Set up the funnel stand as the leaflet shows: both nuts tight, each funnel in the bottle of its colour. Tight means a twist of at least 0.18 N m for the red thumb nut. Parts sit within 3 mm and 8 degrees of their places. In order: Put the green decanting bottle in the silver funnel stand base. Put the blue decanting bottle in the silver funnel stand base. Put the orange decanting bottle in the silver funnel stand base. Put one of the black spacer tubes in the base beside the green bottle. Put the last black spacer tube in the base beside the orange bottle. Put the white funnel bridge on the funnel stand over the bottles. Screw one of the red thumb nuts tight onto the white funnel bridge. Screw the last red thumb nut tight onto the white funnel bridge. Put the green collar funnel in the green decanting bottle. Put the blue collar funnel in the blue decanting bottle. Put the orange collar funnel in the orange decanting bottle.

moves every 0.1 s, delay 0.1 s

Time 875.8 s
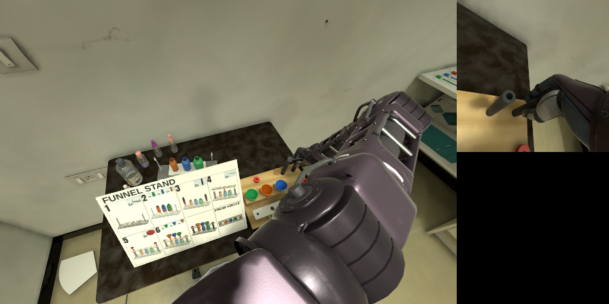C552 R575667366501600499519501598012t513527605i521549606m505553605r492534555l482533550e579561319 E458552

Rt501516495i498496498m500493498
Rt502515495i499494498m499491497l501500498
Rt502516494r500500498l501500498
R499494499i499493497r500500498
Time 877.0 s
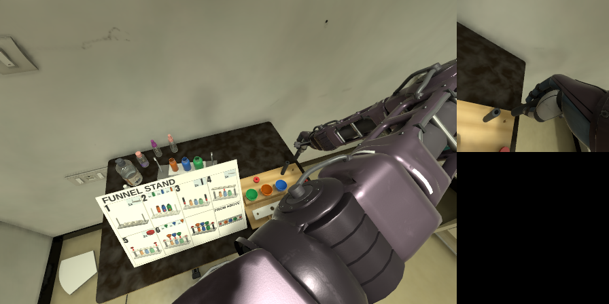C552 R570641367502600499504501600009t513529605i520549605m505552606r492534548l482534543e585541313 E458552

R447481501500485500500
R442493500500485500500m499487494l500501500
R440501500500485500500
R441504501500485501500t500517494i498494498m500488495r500501499
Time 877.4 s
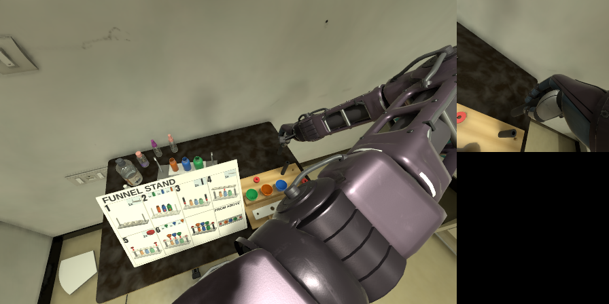C552 R549634367503600500483501599007t514530604i521548605m504553606r491535547l482535543e583536314 E458552

R442503501500484501500t500516494m501487494
R441501502500484500500
R439499502500483500500t499514495i498496498m500489495
R439496503500483500500
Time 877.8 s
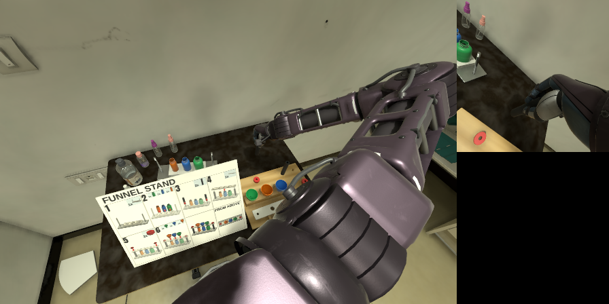C552 R523635368503600500460501592008t513530605i520548605m506553606r491536547l482535543e579550320 E458552

R439493503500483501500
R440491503500483501500i499496499
R441490503500483500500
R444492502500483500500
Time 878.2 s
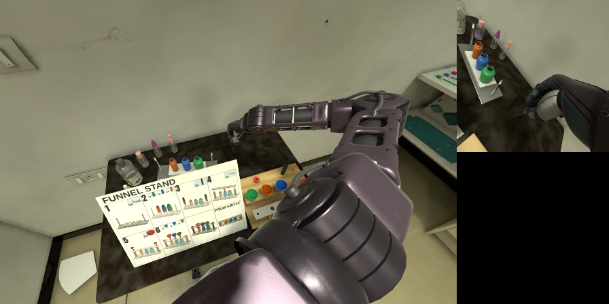C552 R499632369502600500440501580009t513529605i520548605m505553606r491536547l482535543e572567324 E458552

R448496502501484500500e469528513
R458503501501487500500
R470509500501491501500
R484511499500495501500m499488494
